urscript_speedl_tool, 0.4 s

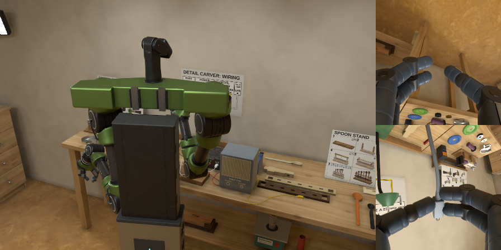R -62 762 1837, -37 56 74, -91 -6 -41, 5, tips 0 -12 127, 12 10 130, -12 11 130. L -538 1043 1574, 1 95 31, -100 0 4, 15, tips 0 17 145, 12 -16 146, -12 -16 146. Base. Camera 2030, 0 42 91, 100 0 0

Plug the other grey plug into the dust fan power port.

speedl(in_tool([0.164, -0.017, -0.040, 0.30, 0.25, 0.24]), a=5) # right
rq_move(255) # right
set_thumb([0.000, 0.000, 0.000]) # right
set_index([0.000, 0.000, 0.000]) # right
set_middle([0.000, 0.000, 0.000]) # right
speedl(in_tool([0.000, 0.000, 0.000, 0.00, 0.00, 0.00]), a=5) # left
rq_move(223) # left
set_thumb([0.000, 0.000, 0.000]) # left
set_index([0.000, 0.000, 0.000]) # left
set_middle([0.000, 0.000, 0.000]) # left
set_base([0.000, 0.000, 0.000])
